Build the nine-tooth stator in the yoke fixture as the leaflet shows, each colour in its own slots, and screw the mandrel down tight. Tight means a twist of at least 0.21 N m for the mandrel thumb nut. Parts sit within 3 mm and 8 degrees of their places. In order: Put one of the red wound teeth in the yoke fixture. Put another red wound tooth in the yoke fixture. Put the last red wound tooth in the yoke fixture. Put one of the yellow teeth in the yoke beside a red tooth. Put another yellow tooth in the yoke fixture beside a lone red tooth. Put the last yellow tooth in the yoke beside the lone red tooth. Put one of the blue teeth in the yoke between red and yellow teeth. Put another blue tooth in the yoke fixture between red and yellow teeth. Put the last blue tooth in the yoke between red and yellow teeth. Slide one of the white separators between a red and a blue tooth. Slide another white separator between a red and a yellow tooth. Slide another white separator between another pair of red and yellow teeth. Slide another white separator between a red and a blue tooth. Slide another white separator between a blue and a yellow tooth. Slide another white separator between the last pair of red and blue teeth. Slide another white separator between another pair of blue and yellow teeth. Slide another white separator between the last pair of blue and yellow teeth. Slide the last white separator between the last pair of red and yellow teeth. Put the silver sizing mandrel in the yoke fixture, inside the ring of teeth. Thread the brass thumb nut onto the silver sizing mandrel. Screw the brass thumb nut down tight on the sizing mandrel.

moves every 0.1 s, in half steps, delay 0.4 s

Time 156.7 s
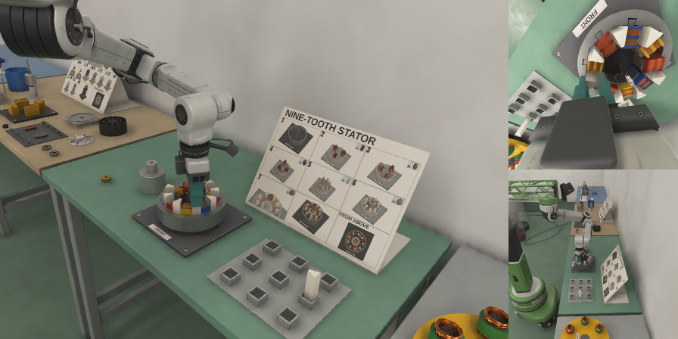C527 R470634456500600500471500596022e420561521

R500498500500500500515
R500498500500500500511
hold
hold
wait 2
R500484500
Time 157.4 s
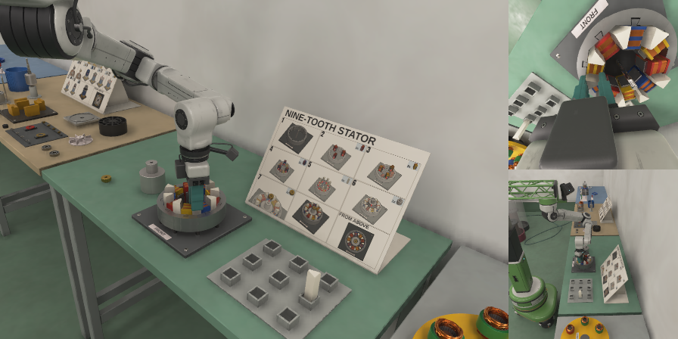C527 R470634456500600500471500596026e420562521

R502456499
R519442481502496499500
R552448451500488500500
R579466427500482500500
R595484414500478500500
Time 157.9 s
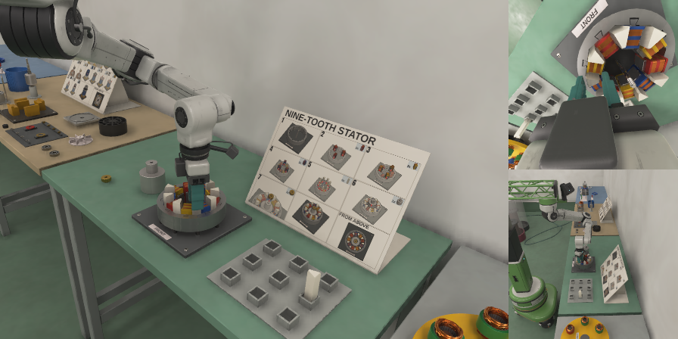C527 R471630456500600500471500596033e421560521

R601496408500476500500
R602500407500476500500
R602500407500476500500
R604500406500476500500
R604500406501476497500
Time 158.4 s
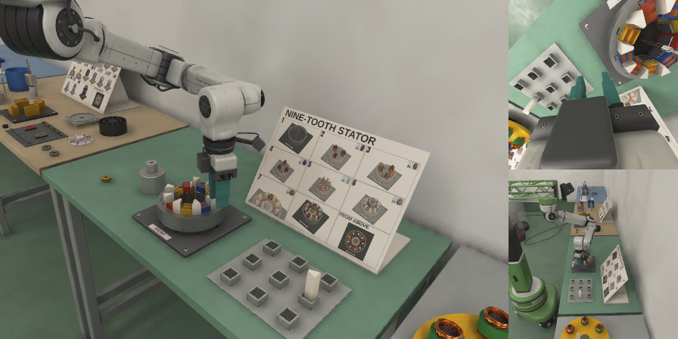C527 R491622438500600500456500590033e449564509

R603500409501478497500e586490401
R602502410501478497500e576486400
R599506414501478497500e566486399
R579516431499482498500e547494416
R552528458499488498500
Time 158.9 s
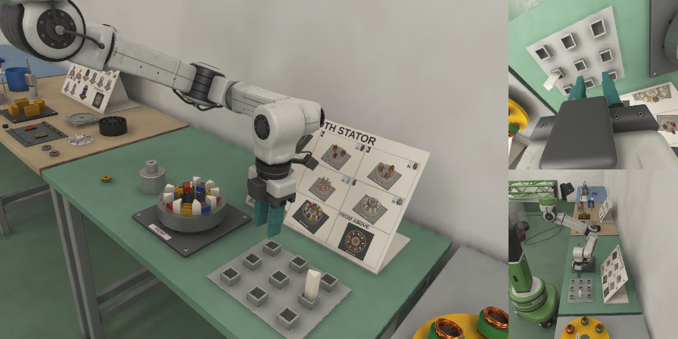C527 R518622413499600500438499578033e476566484

R526528481
R510516494500498496500
hold
hold
R501498502500500500500
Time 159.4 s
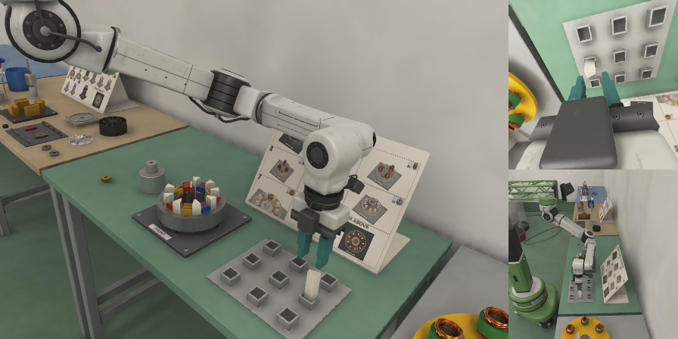C527 R535627398499600500428499569033e487565465

hold
R500502500
R500518500
R500536500500498500500
R500540500
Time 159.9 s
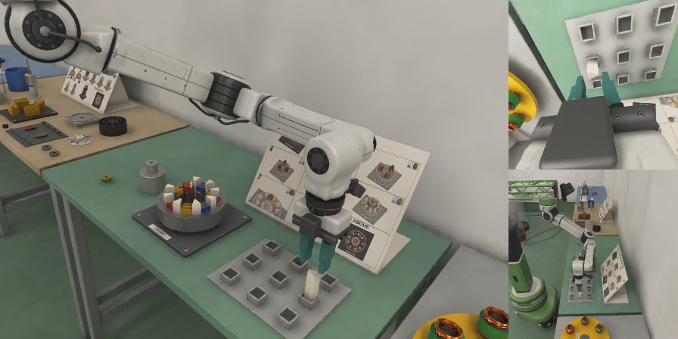C527 R535627398500600500427500569033e487565465

R500534500500498500467
R500518500
hold
R498500501
hold
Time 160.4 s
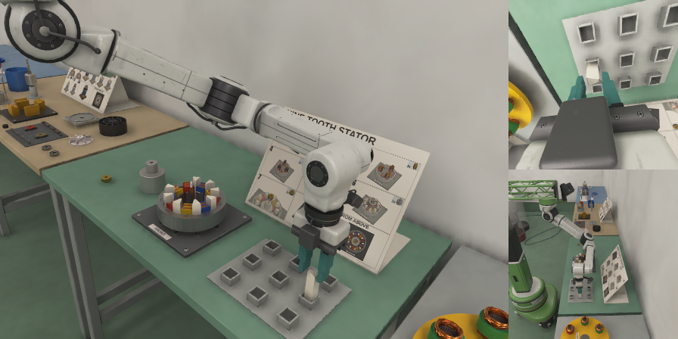C527 R535635398500600500427500568033e486569464

hold
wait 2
R500472500
R500442500
R500416500
R498406501e516452511
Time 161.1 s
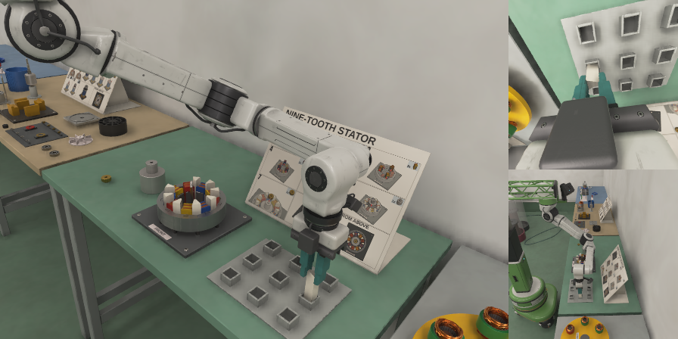C527 R535636398500600500426500568022e485569464

R491400508500490500500e513450520
R479402523500478500500
R456420547501454502500
R438438567501432502500e469478579
R423466584498416501500e454466600
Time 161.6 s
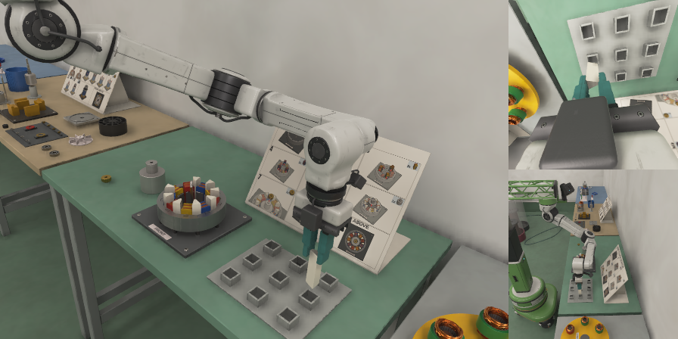C527 R535618398500600500426500567022e488560467

R413486595498406501500e438474605
R408498598499402503500e424484605
R408500598499400503500e411500599
R408500598499400503500e405488593
R408502598499400503500e395492585
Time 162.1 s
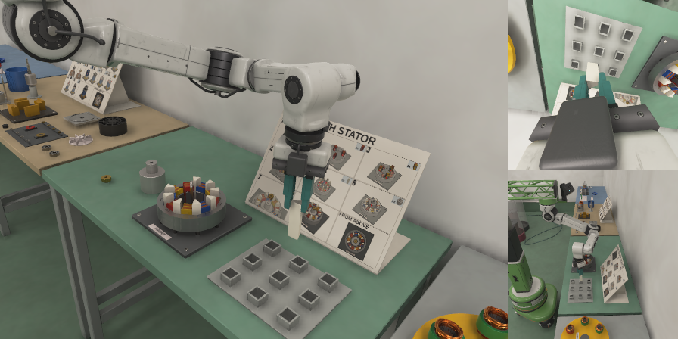C527 R520601414501600500402501518022e478553489

R408500598501400502500e380504580
R408502598501400502500e372492574
R408500598499400503500e360482567
R409500600498400501500
R409500600500400500500
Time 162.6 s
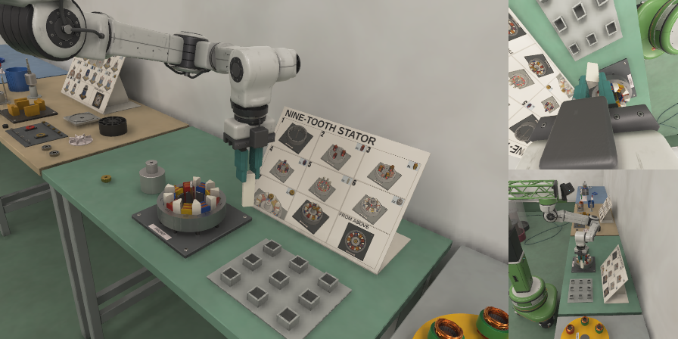C527 R496601440501600500425500434022e452552513

R408502598501400502500
R412504593501404502500e331510502
R420512586500412500500e343492490
R442536562500438500500e387488486
R469560534498466501500e437504486
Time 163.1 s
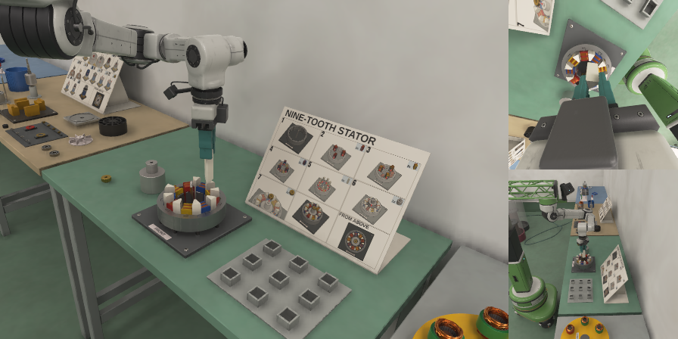C527 R472601466501600500506500400022e410553524

R490564514501486502500
R498554504
R500530500500500500500
R500510500
hold
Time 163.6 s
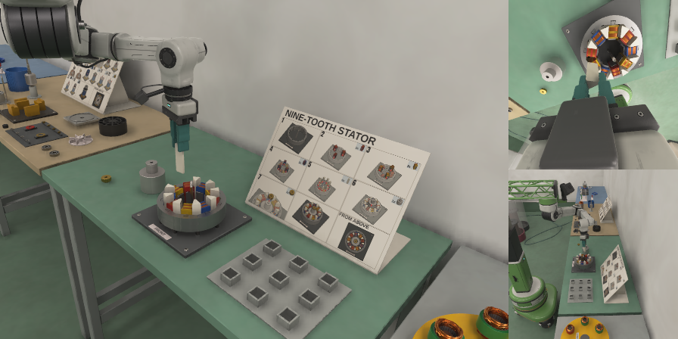C527 R457611482500600500560500420022e384554521

hold
R499504498
R499512498
R500520500
R500526500
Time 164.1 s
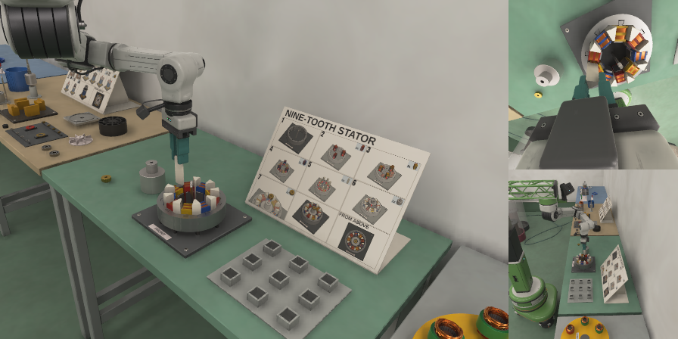C527 R457616482500600500560500420022e384556520

R500536500
R500546500
R500550500
R500548500
R500538500
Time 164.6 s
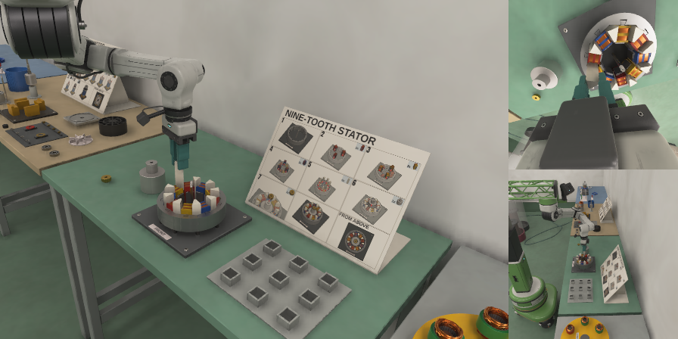C527 R457624482500600500560500420022e383559519

R499526498
R500514500
hold
hold
R500500500500500500515
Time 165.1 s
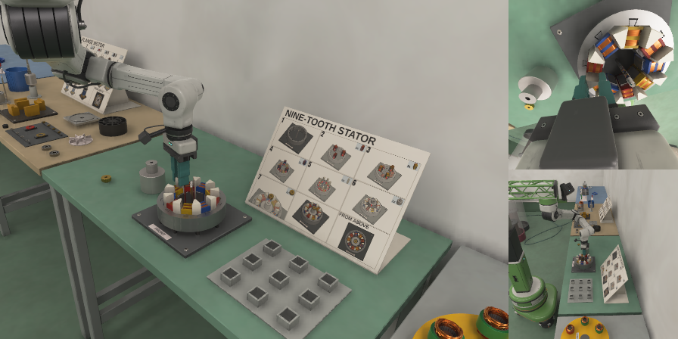C527 R457634482500600500560500420022e382565517

R500500500500500500511
hold
hold
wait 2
R499496498
R500474500
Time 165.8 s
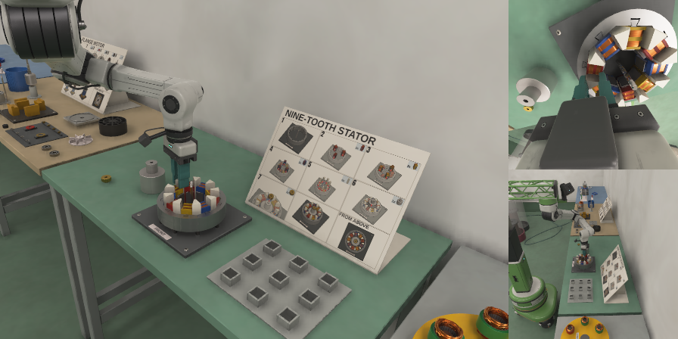C527 R457634482500600500560500420032e382565516

R496452505502498499519e495472510
R471450530502486499500e459460502
R443462555500472500500
R425478576498464501500
R417492583500460500500
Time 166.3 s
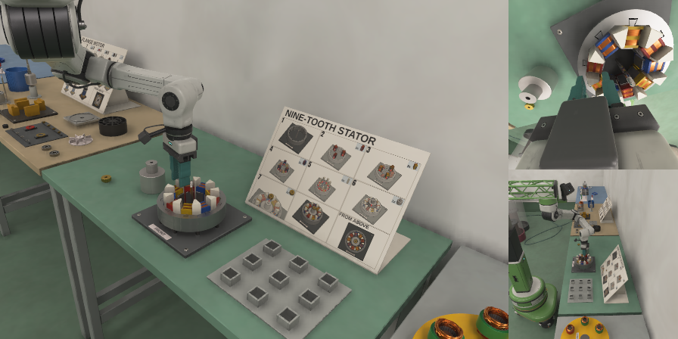C527 R457629482500600500560500420033e382563517

R419504582500460500500
R425512573500464500500
R451522550500476500500e454494468
R474530526500488500500
R492522510
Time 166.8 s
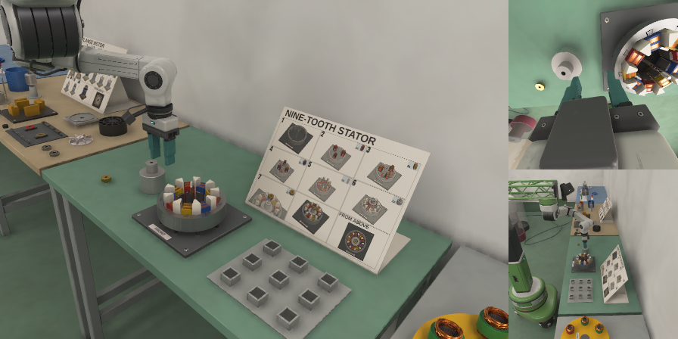C527 R438624501500600500582500443052e356555508

hold
hold
hold
hold
hold
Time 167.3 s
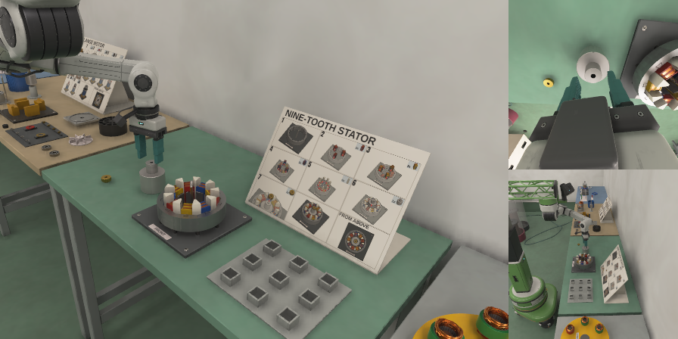C527 R431629508500600500588500453052e350555503

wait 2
R503518501
R504538502
R501544502
R498536501500500500460
R498520501500500500460
R502506499500500500460
R502500499500500500460
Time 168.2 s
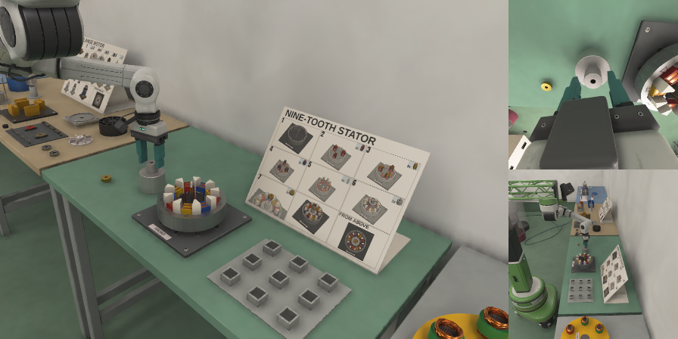C527 R431635509500600500588500453052e351559502

R502500499500500500460
hold
hold
hold
hold
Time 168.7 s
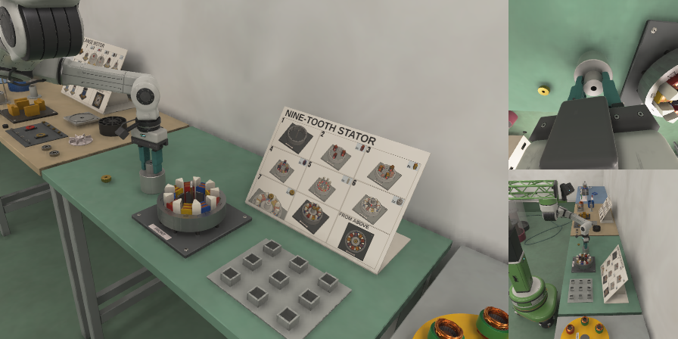C527 R431638509500600500588500453033e351560502

R500472500
R500442500
R500414500
R500398500e492444514
R504392495501498502500e497442518
R510396489500496500500e507448519
R527408469500492500500e525462529
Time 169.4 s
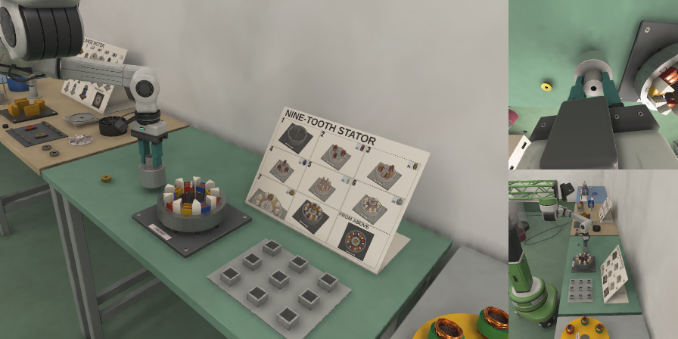C527 R431628509500600500588500453033e350555503

R545422448502486499500e552472541
R566446425502480499500e579492554
R578470413499476498500e607512558
R585486406497474499500e632526556
R586494403500472500500e651530549
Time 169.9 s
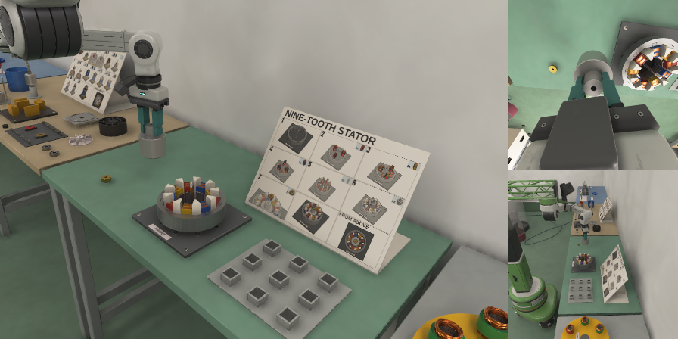C527 R437604502500600500591500458033e355544510

R582500406500474500500e656532534
R574506415500476500500e644534518
R551518442499482498500e596528503
R529526467499490498500
R510518489
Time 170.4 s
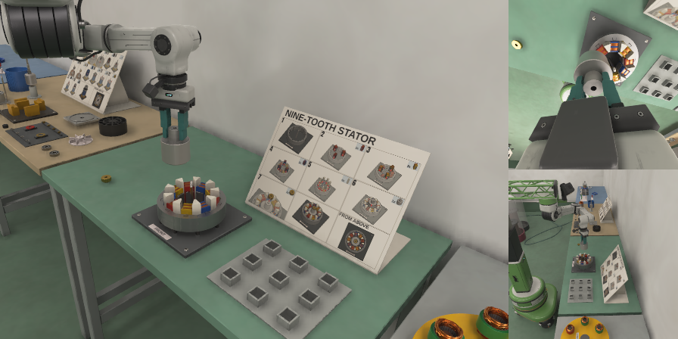C527 R458601478500600500598500480033e390550524

hold
hold
hold
hold
R499500498
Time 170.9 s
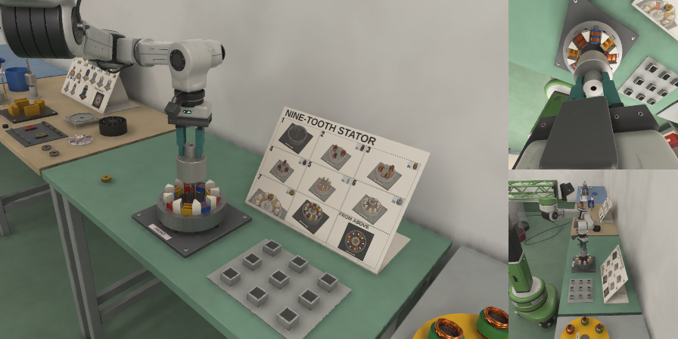C527 R466606470500600500599500489033e404555524

R500508500
R500510500
R498510501
R499514498
R500520500
R500530500
R500538500
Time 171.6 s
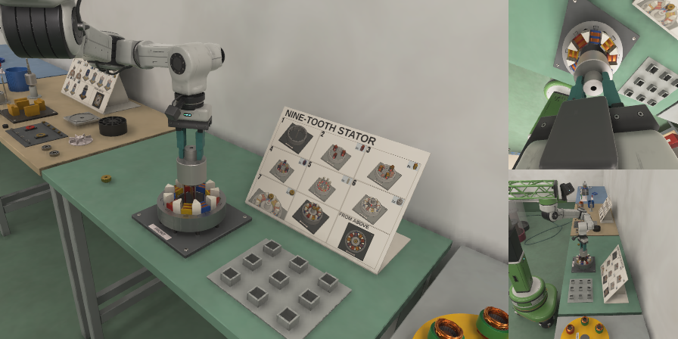C527 R466608470500600500599500489033e403557523

R500540500
R500536500e494514494
R500532500e497510495
R500530500e497512495
R500532500e496514493
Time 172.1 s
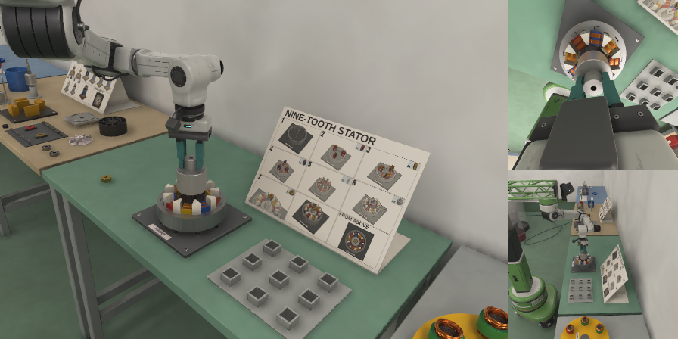C527 R466617470500600500599500489033e401562521

R500534500e496514493
R500534500e496514493
R500532500e496514493
R500524500e498510494
R500516500e500506496
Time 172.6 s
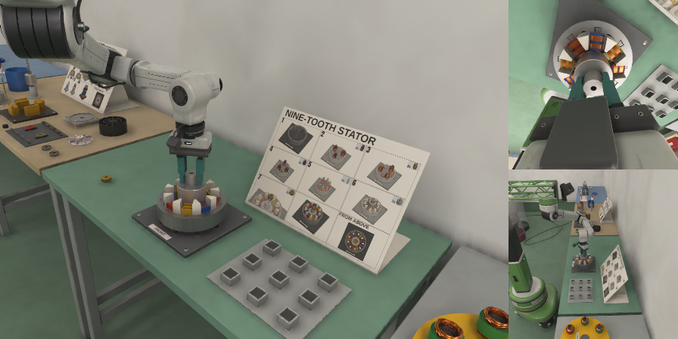C527 R466628470500600500599500489033e400566519

hold
R500498500
hold
hold
R500500500500500500514
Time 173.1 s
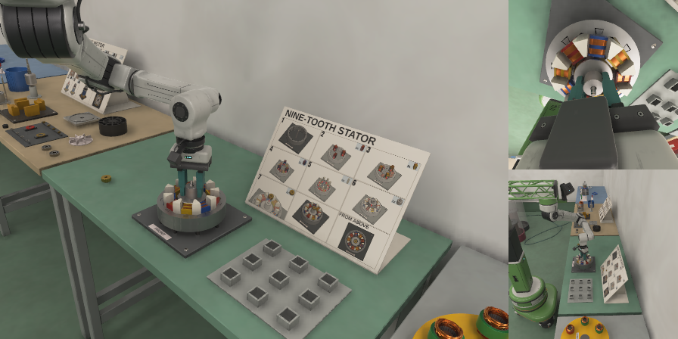C527 R466635470500600500599500489033e399569518

R500500500500500500513
hold
hold
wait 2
R500484500
R500456500
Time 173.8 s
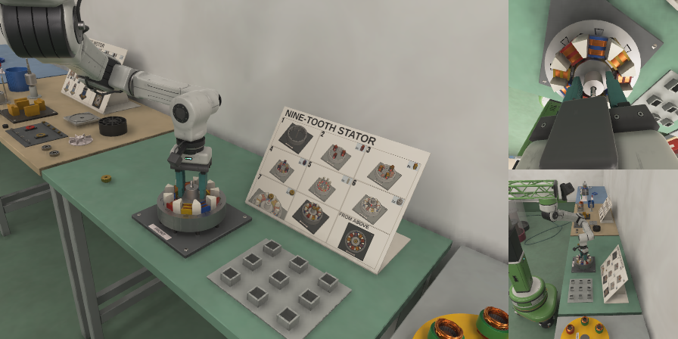C527 R466635470500600500599500489046e399569518

R493432504
R478422514500498500500e482456516
R451436531500492500500
R419466551500488500500
R397488565500486500500
R387496571501486502500e335448455
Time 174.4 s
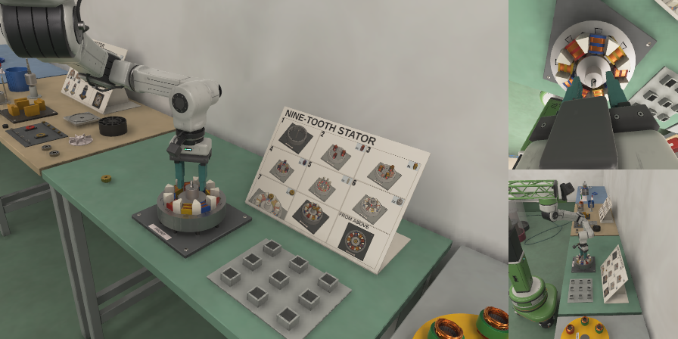C527 R465625471500600500599500489046e397563520

R385498573501486502500e341440439
R385500573500486500500e354442422
R387500571500484500500e366446412
R387500571500484500500e388446408
R387502571498486501500
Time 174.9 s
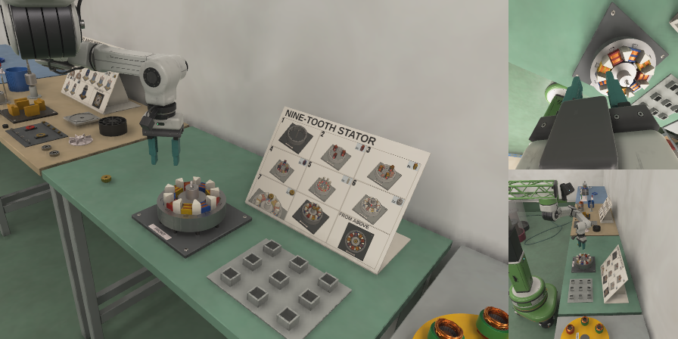C527 R441618486500600500600500500046e360550512

R387506571500486500500
R396524568501486502500
R410550557501488502500
R437578542500492500500e484532467
R463596523500494500500e500550486
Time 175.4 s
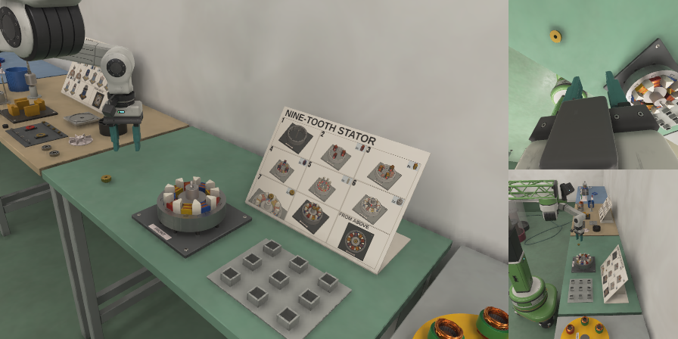C527 R411619505500600500599500514046e331538487

R485594510e508552497
R497574502
R500546500
R500520500
hold
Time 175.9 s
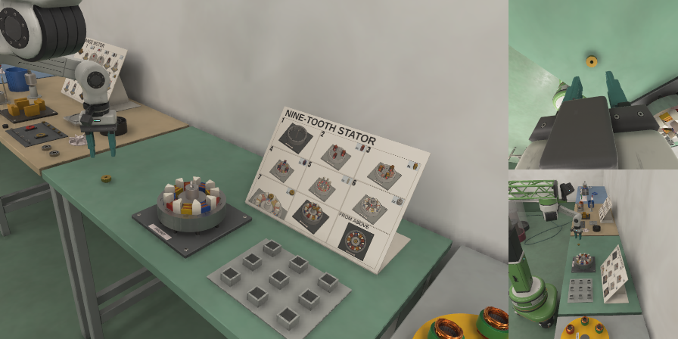C527 R393637516500600499597500522046e327546479

hold
R503516501
R501534502
R501540502
R500532500500500500460
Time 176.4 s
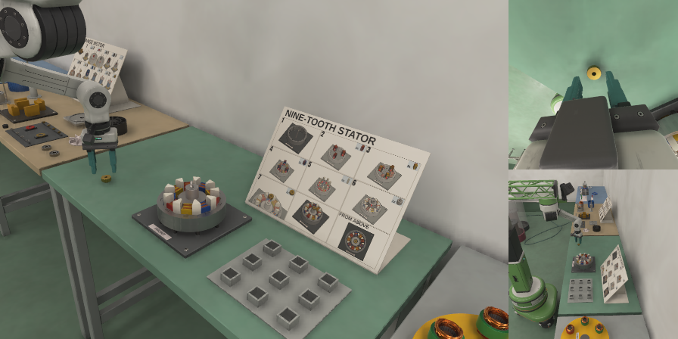C527 R393645516500600500597500522046e328550479

R500518500500500500460
R500504500502500499460
hold
R502498499500500500460
R502500499
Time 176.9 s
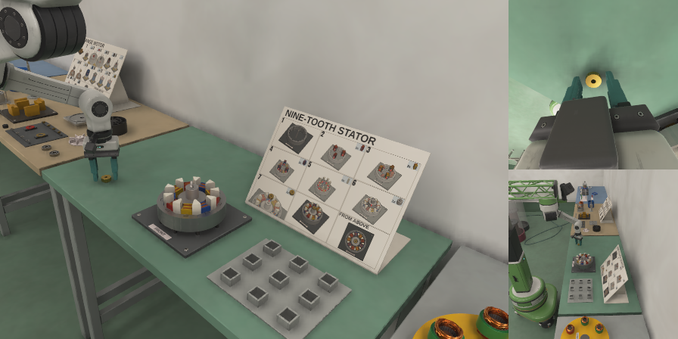C527 R393653517500600500598500522046e330556480

hold
R500500500
hold
hold
R500472500
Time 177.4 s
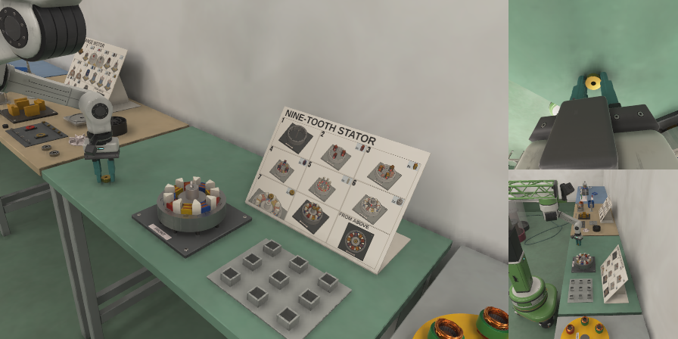C527 R393653517500600500598500522028e330556479

R500440500
R500414500e485444502
R502402499e486434504
R507396496e488432503
R518398487
R545412470500498500500
R573432454500496500500
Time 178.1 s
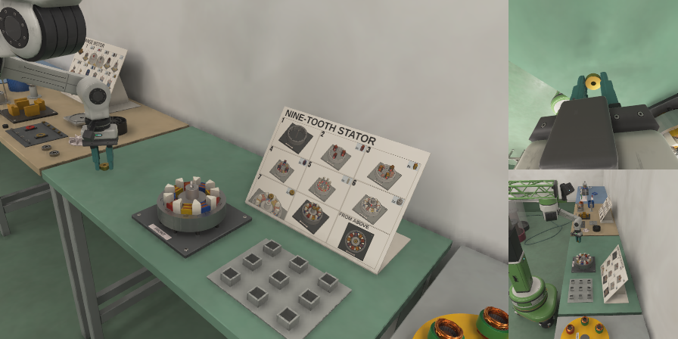C527 R394634517500600500598500522028e327545480

R596460439500494500500e542506563
R607482430498494501500e564528583
R612494427498494501500e582542593
R614498426500494500500e602552594
R614500426499494498500e619560588
